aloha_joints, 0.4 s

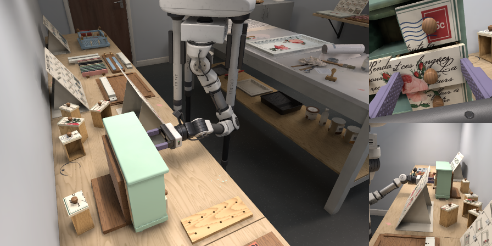R joints -97 29 100 131 102 40 37, 703 -112 130, 64 -77 1, -77 -64 1, 82. Torso joints 659. Base. Camera 1406 208 718, -81 -20 -55, -24 97 0
[-1.690, 0.501, 1.750, 2.286, 1.772, 0.691, 0.646, 0.75, 0.659, 0.000, 0.000, 0.000]

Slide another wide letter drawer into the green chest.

[-1.628, 0.485, 1.713, 2.267, 1.809, 0.686, 0.625, 0.75, 0.659, 0.000, 0.000, 0.000]
